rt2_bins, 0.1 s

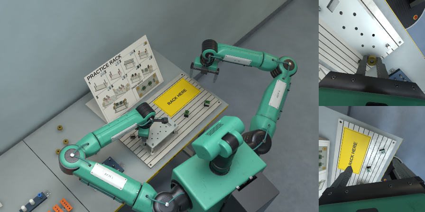R 513 -326 193, 0 0 -100, -76 -65 -1, 110. L 443 81 93, 0 0 -100, -72 69 0, 25. Base. Camera -269 593 1616, 44 -36 -82, -59 -81 4

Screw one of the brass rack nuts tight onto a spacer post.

0 128 128 128 128 128 128 0 128 128 128 128 128 88 255 128 128 128
